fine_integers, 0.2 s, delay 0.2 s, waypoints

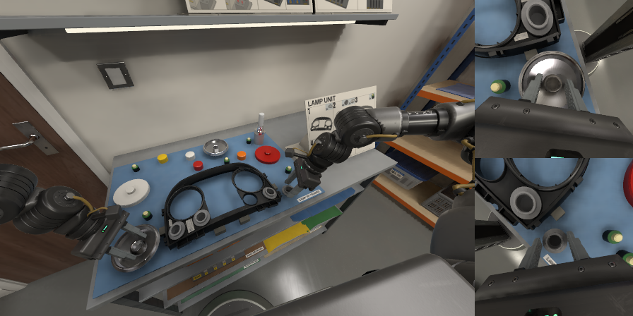R 424 -293 42, 12 33 -94, 94 -34 0, 50. L 353 217 36, -16 -44 -88, -94 34 0, 45. Base. Head -14 43. Camera 130 -21 519, 71 -18 -68, -25 -97 0
42398,-29338,4161,-23812,-16670,-4230,5021,35342,21683,3646,15575,-22259,3945,4464,0,0,0,-2489,7496

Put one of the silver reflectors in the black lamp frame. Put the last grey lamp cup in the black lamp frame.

42400,-29338,4184,-23823,-16605,-4272,1021,35368,21724,3527,15590,-22221,4014,464,0,0,6,-2498,7476
